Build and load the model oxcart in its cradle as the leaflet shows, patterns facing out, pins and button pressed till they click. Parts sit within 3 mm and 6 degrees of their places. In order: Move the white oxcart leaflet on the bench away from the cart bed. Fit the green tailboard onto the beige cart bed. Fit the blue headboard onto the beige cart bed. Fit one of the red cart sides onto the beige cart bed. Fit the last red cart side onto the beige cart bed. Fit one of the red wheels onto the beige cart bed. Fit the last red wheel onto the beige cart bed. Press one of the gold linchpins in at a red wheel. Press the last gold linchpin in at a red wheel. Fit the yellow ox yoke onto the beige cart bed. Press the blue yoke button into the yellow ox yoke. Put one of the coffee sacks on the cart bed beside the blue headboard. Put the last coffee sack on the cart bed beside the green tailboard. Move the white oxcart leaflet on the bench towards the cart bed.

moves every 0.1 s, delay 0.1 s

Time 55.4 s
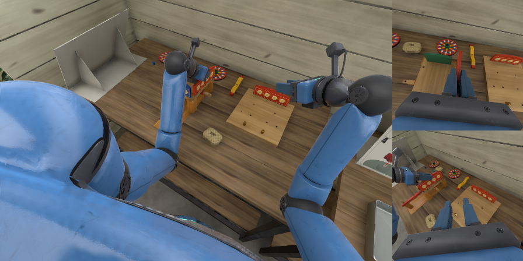C555 R564591355477558578596500529028e566628273 L508619406544564563582500443011e468641318 E532555

L500500500
L500499500500500500500
hold
hold
L500500500
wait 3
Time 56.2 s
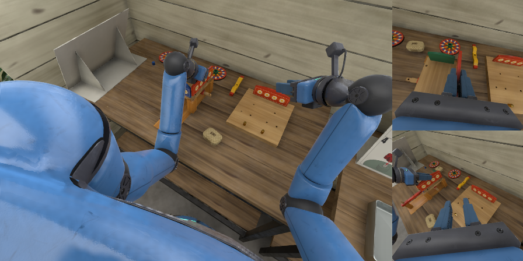C555 R563592355477558578596500529028e566628273 L507619407543564564583500444011e468641317 E532555

L499501500
L498503501
L497504502
L498503502
L499504501
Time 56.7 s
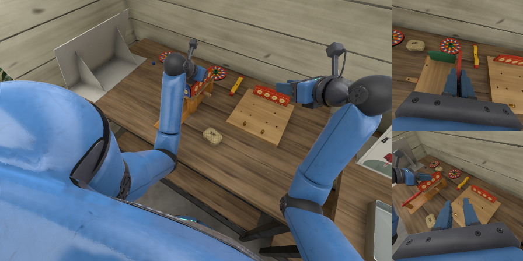C555 R563592355477558578596500529028e566628273 L506621407543564563583500444011e467641317 E532555

L499504500
L499504500
L500505500
L500505500
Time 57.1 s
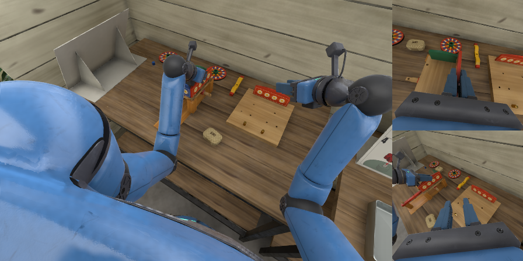C555 R563592355477558578596500529028e566628273 L506623407543564564583500444011e467642316 E532555

L500505499
hold
hold
L500501500
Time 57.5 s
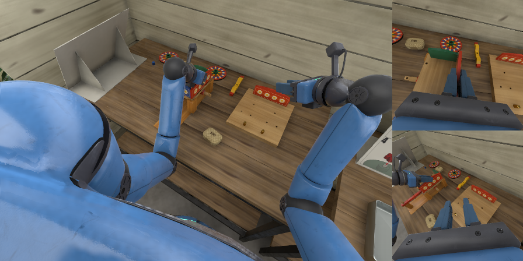C555 R563591355477558578596500529028e566628273 L506624407543564564583500444011e467643315 E532555

hold
L500501500500500500517
hold
hold
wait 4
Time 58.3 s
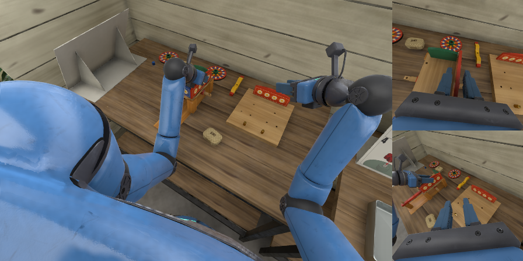C555 R563592355477558578596500529028e566628273 L506625407543564564583500444028e467643315 E532555

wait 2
L498492496
L496484493
L494479491
L493475491
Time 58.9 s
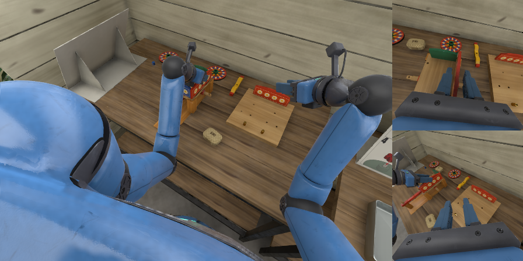C555 R563592355477558578596500529028e566628273 L505621406543564564583500444028e467642316 E532555

L495468496501503499500
L499461502503507498500
L500457506503509497500
L500457507503509497500
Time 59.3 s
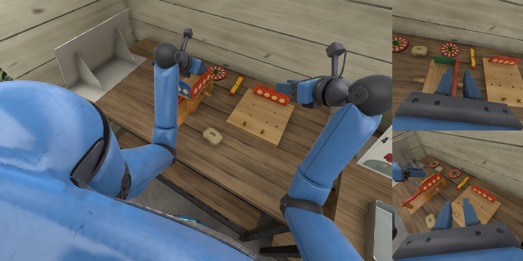C555 R563591355477558578596500529028e566628273 L503607404547562563580500440028e466637324 E532555

L500465505503507498500
L500476503502505498500
L501488501
L500496500
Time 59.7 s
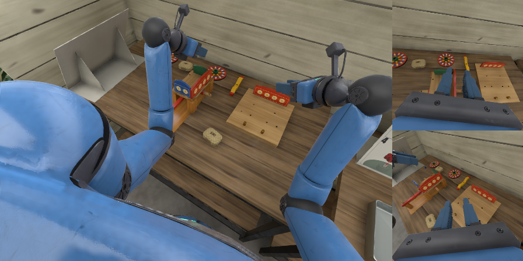C555 R563592355477558578596500529028e566628273 L503592407556558560573500432028e465629334 E532555

hold
hold
B499500504
B497500515
B494501530
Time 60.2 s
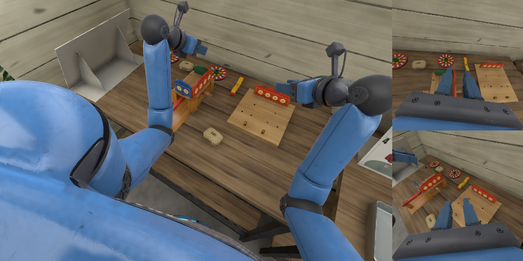C555 R563592355477558578596500529028e566628273 L503592407556558559573500431028e465628335 E532555

B492502544
B490502556
B488502564
B487502567
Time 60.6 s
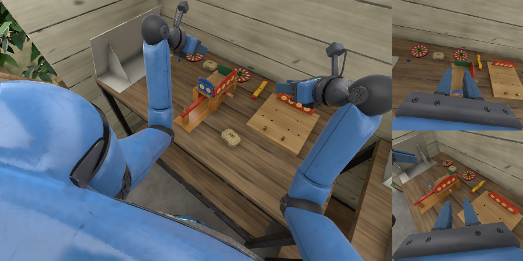C555 R563592354477558578596500529028e567628272 L503592407556558559573500432028e468628336 E532555

B487502566
B488501563
B489501555
B492501542
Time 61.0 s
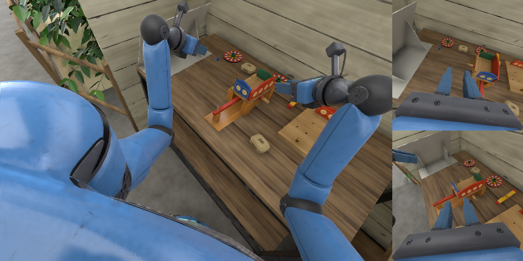C555 R564591355477558578596500529028e567628272 L503591407556557559573499431028e468628336 E532555

B495501528
B498501513
B499501510
B498501520
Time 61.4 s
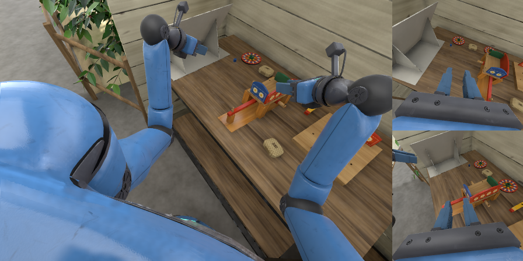C555 R564591355477558578596500529028e566628273 L503591407556557559573500431028e465628335 E532555

B497502535
B496503548
B495504559
B494504566
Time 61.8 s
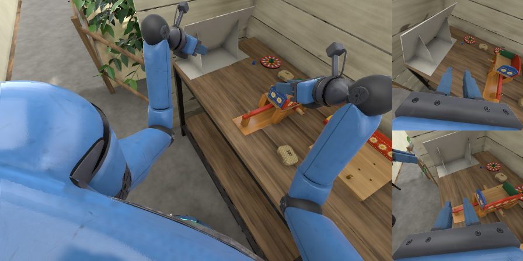C555 R563592355477558578596500529028e567628272 L503591407556558559573500432028e468628336 E532555

B493504568
B493503566
B494503560
B496503551
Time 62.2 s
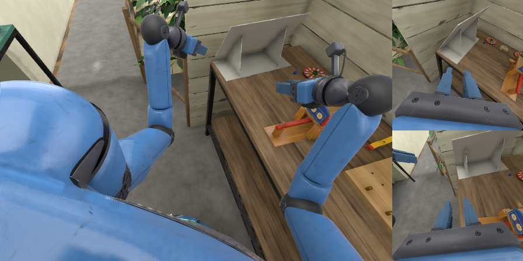C555 R564592355477558578596500529028e567628272 L503592407556557559573500431028e468628336 E532555

B497503540
B498501525
hold
hold
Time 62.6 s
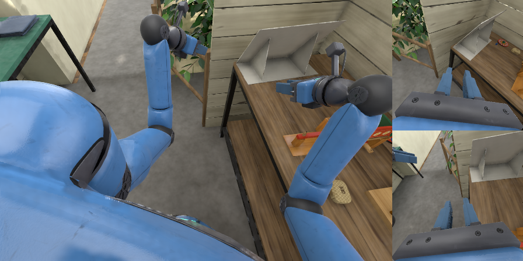C555 R564592354477558578596500529028e566628273 L503592406556557559573499431028e466628335 E532555

hold
hold
hold
hold
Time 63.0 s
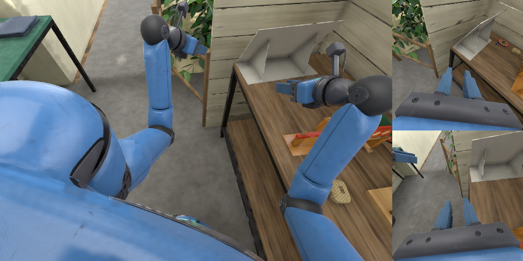C555 R563592355477558578596500529028e565628273 L503592407556558559573500431028e465628335 E532555

hold
hold
E498500
E482500
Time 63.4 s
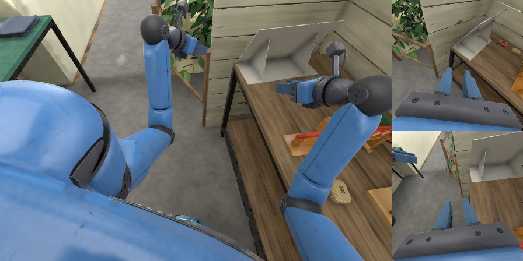C555 R563592355477558578596500529028e565628273 L503591407556558559573500432028e465628335 E532555

E454500
E420500
E390500
E368500
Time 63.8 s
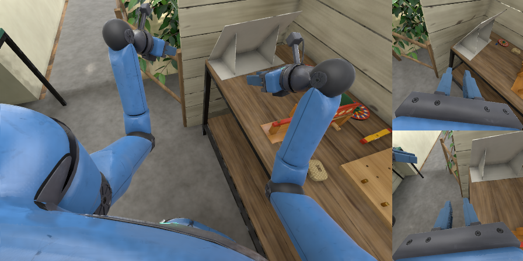C555 R535592367460558571587500549028e555628288 L464591404542558570586500449028e443628326 E519555

E358500
E361500
E376500
E402500
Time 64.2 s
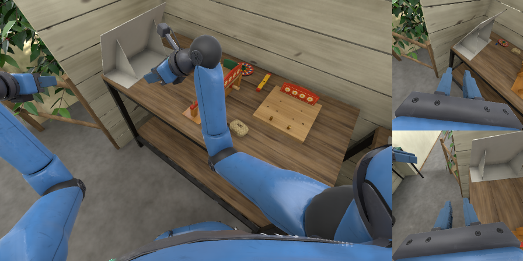C555 R451592366426558536543500590028e512628313 L372591357494558582600500508028e399628280 E484555

E437500
hold
hold
hold
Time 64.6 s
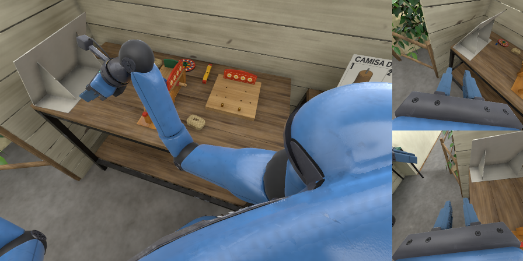C555 R416592349419558514517500599028e489628315 L342591318472558577594500535028e389628252 E468555

hold
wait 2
R508502505
R517504511500501500508
R527507517
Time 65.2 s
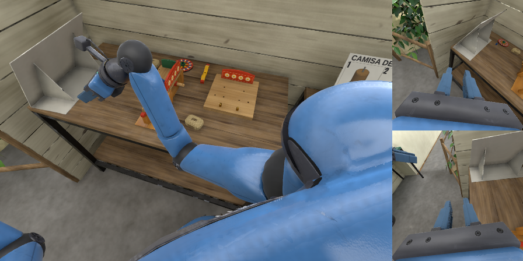C555 R416592349419558513516500599028e490629315 L342592317471558577593500535028e389628251 E468555

R536509523500501499500
R544511529500501499500
R549513532499502499500
R551514533
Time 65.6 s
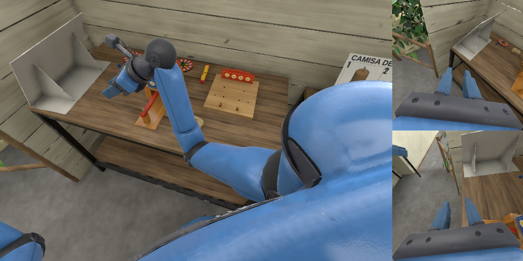C555 R431596359420558515518500598036e500632319 L342592317471557577594500535028e389628251 E468555

R551514533500502499500
R551514534500502499500
R551514533500502499500
R551514533500502499500
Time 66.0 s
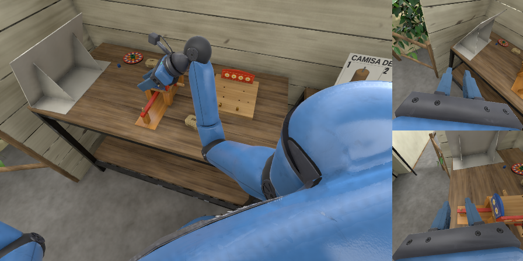C555 R455602373421559517521500598036e515635323 L342591317471557577594500535028e389628251 E468555

R550514533500502498500
R551513533
R551513533500502499500
R551514534
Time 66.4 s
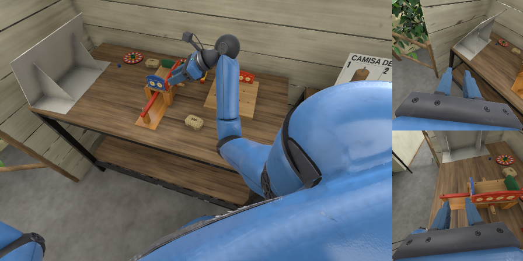C555 R478608387422560518523500597036e528635326 L342591317471557577594500535028e389628251 E468555

R550514534500502499500
R551513533500503499500
R551513533500503498500
R551513533
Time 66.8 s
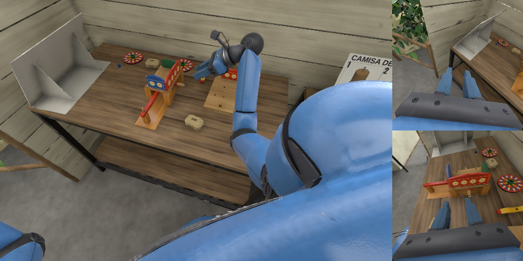C555 R501615402423561520526500597036e540631330 L342591317471557577594500535028e389628251 E468555

R551514533500502499500
R551514533500503499500
R550514533
R551513534500502498500
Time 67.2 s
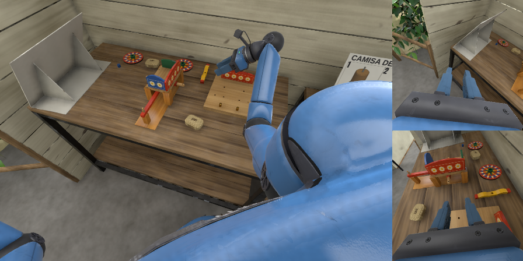C555 R524621416425562522529500596036e551624336 L342591317471557577594500535028e389628251 E468555

R550513533500503498500
R545512530500503498500
R539510527
R529507520
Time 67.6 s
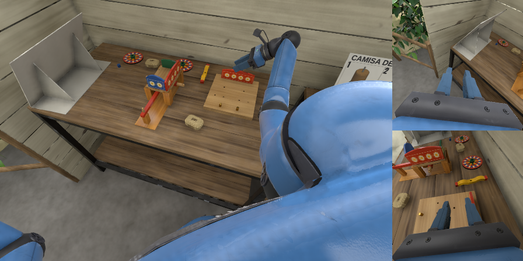C555 R546627430426563524531501595036e562610343 L342591317471557577594500535028e389628251 E468555

R519505513500501499500
R510502507
R503500503
R499500501500501499500
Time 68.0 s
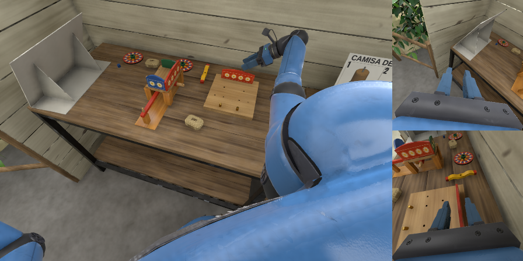C555 R556629436427563524532501595036e567597348 L342591317471557577593500535028e389628251 E468555

hold
hold
hold
hold
R497506500
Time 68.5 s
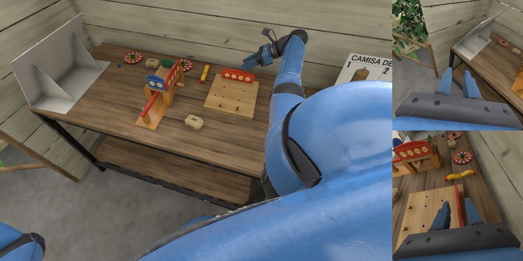C555 R556629436427564525533500594036e567598348 L342591317471558577593500535028e389628251 E468555

R493512501
R491515501
R492515501
R493514502
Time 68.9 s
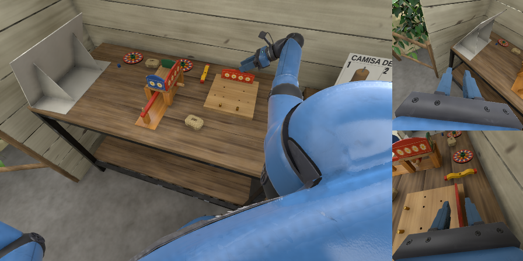C555 R553634436427564525533500595036e566599348 L342591317471558577593500535028e389628251 E468555

R493511502
R494510501
R495510502
R497506501
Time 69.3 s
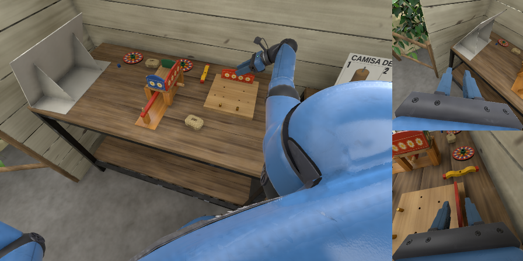C555 R550640437427564525533500595036e564600348 L342591317471558577593500535028e389628251 E468555

R499501500
hold
R500499500501500499464
hold
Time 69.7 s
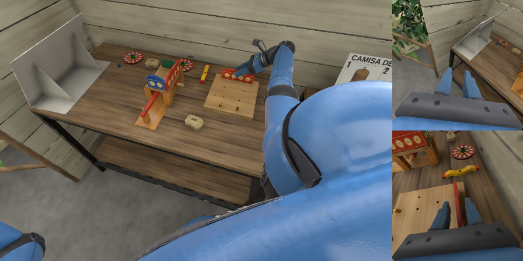C555 R549641438427564525533500594036e564600348 L342591317471558577593500535028e389628251 E468555

R500500500500500500500
hold
hold
hold
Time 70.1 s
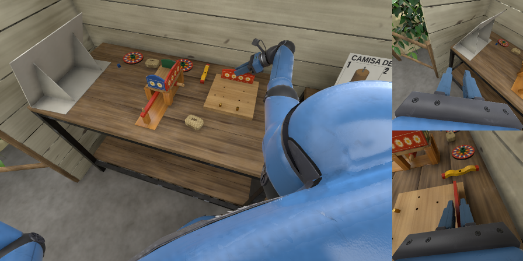C555 R549641438428564525533500595012e563601348 L342592317471558577593500535028e389628251 E468555

hold
hold
R500493499
R500487499
R500484500
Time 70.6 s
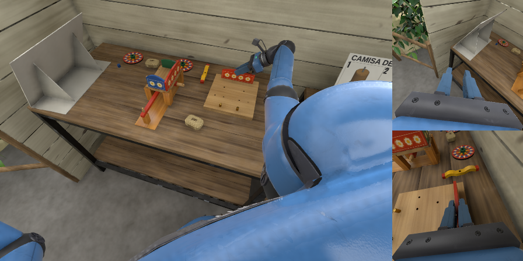C555 R549640438428564525533500594011e563601348 L342591317471558577593500535028e389628251 E468555

R498481501
R496472503
R493464505
R489453507
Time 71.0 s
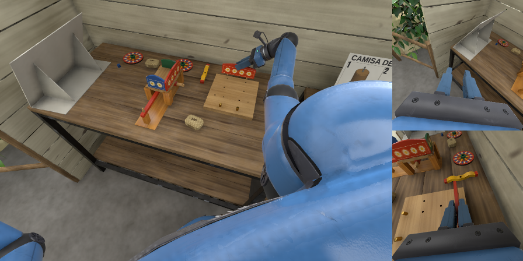C555 R548631438428564525533500594011e563600349 L342591317471558577593500535028e389628251 E468555

R485446507
R481445506501498500500
R480450505502496498500
R482462504508490493500
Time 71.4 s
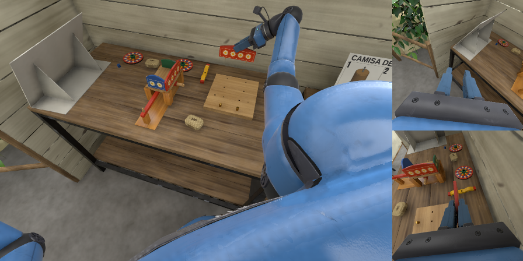C555 R542609442428564525532499595011e561591353 L342591317471558577593500535028e389628251 E468555

R487474502514483488500
R489480501516479485500
R489480501516479485500
R487481501516478486500
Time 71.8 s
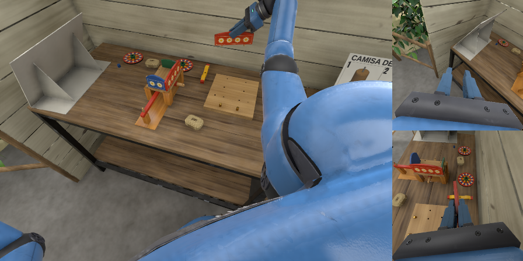C555 R536596443434572521508479597011e556579357 L342591317471558577593500535028e389628251 E468555

R487481501515478486500
R486482500514478486500
R486483500515477486500
R485483500514476486500
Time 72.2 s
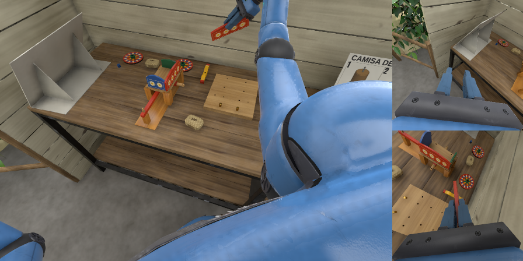C555 R530587444445581518469460586011e550570360 L342591317471558577593500536028e389628251 E468555

R484483500513476487500
R483484500513476487500
R483486500513476487500
R482487500512475487500
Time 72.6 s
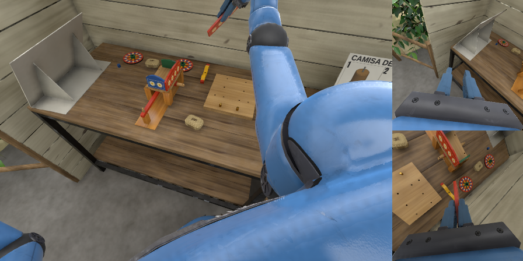C555 R523580444456588517432455558011e542561361 L342591317471558577593500536028e389628251 E468555

R482487500512475487500
R481488500511475487500
R480489499510475487500
R480490499510475486500
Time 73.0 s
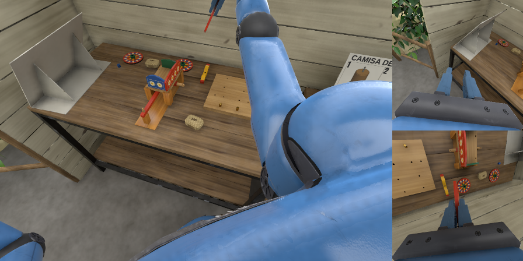C555 R515575444468593518408465520011e534555361 L342591317471558577593500536028e389628251 E468555

R480491499510475486500
R479492499510474487500
R479493499509474487500
R479495498508474486500
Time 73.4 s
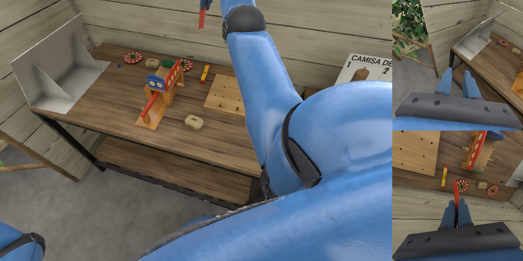C555 R505571444481596522404486478011e524552361 L342592317471558577593500536028e389628251 E468555

R480496498507476487500
R487498499504486492500
R496499499502495497500
hold
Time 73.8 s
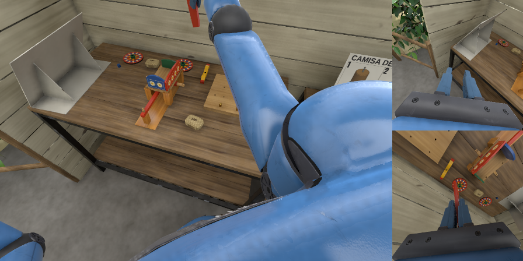C555 R498570444490596526415506447011e517551359 L342592317471558577593500536028e389628251 E468555

hold
hold
R500499500
R495499499501494497500
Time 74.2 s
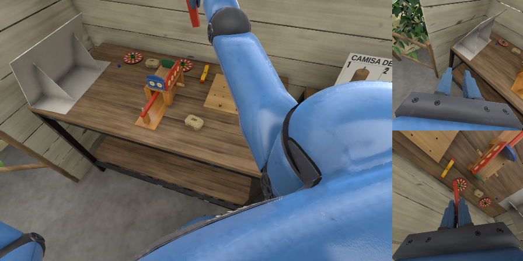C555 R497570444490596527416506446011e516552359 L341591317471558577593500535028e389628251 E468555

R486499498504484491500
R479499498507477486500
R476501498507474485500
R477503497506474484500
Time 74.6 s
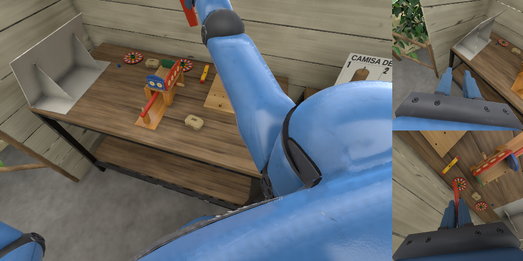C555 R492570443496595530431519431011e511554358 L341591317471558577593500535028e389628251 E468555

R478504497506475484500
R479505497505475484500
R479506497505475483500
R479507496505475483500
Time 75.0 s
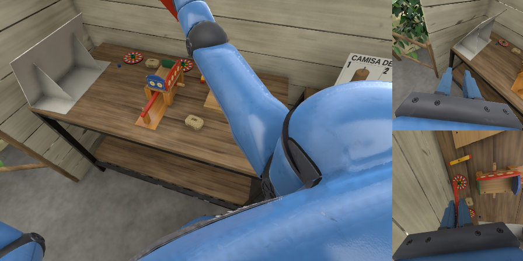C555 R482572442506592538470538413011e502559356 L342592317471558577593500535028e389628251 E468555

R479509496504476483500
R480510496504476482500
R481511496504476481500
R482513496504476481500
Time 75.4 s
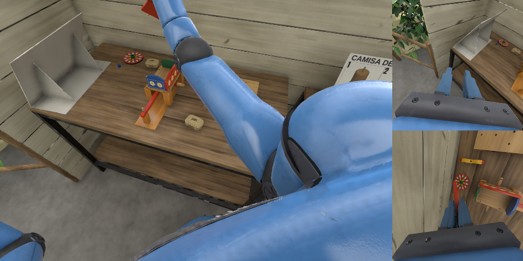C555 R473575441514587547515545412011e494567353 L342592317471558577593500536028e389628251 E468555

R482514496504477481500
R483515496503478480500
R484516496503478480500
R485517495503478479500
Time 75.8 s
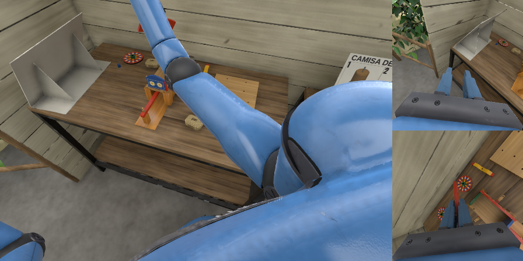C555 R465582440520579557557538427011e488577348 L342592317471558577593500535028e389628251 E468555

R486518495503479478500
R487518495503479478500
R488519495502479478500
R487527494502484482500
